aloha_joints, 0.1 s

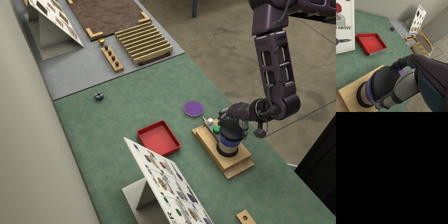R joints 112 25 -143 116 74 -78 160, 449 -190 151, 1 0 -100, 34 -94 1, 71, tips 13 -2 105, 20 82 106, 5 83 105, -8 34 54, -18 33 49. Torso joints 798. Base. Camera 873 152 861, -31 -54 -78, -87 50 0
[1.961, 0.431, -2.488, 2.029, 1.298, -1.356, 2.795, 0.89, 0.013, -0.002, 0.105, 0.020, 0.082, 0.106, 0.005, 0.083, 0.105, -0.008, 0.034, 0.054, -0.018, 0.033, 0.049, 0.798, 0.000, 0.000, 0.000]

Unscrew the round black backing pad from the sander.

[1.995, 0.477, -2.542, 2.126, 1.099, -1.282, 2.673, 0.69, 0.013, 0.015, 0.107, 0.019, 0.074, 0.107, 0.005, 0.074, 0.105, -0.008, 0.034, 0.052, -0.017, 0.033, 0.047, 0.797, 0.000, 0.000, 0.000]
